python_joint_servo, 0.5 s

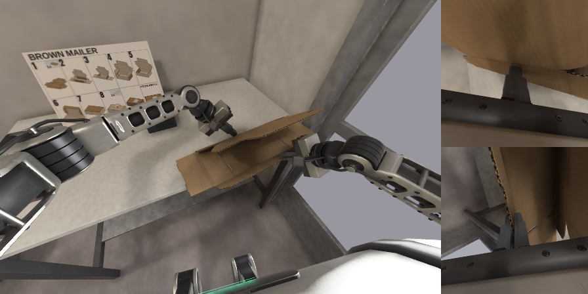R joints -29 60 12 137 -136 57 -69, 375 -293 888, 63 19 -75, 72 22 66, 3. L joints 73 6 -82 65 101 -54 47, 499 -145 913, -2 -69 -72, 2 72 -69, 0. Torso joints 406. Base. Head -12 48. Camera 117 -16 1277, 66 -14 -74, -21 -98 0
right.servo_j([-0.503, 1.049, 0.214, 2.396, -2.370, 0.997, -1.204])
right.gripper.move(0.003)
left.servo_j([1.281, 0.102, -1.428, 1.136, 1.755, -0.941, 0.818])
left.gripper.move(0.000)
torso.move(0.406)
base.move(0.000, 0.000, 0.000)
head.move(-0.210, 0.837)

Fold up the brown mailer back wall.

right.servo_j([-0.698, 0.873, 0.291, 2.388, -2.481, 0.712, -1.338])
right.gripper.move(0.000)
left.servo_j([1.329, 0.020, -1.503, 1.108, 1.669, -0.946, 0.991])
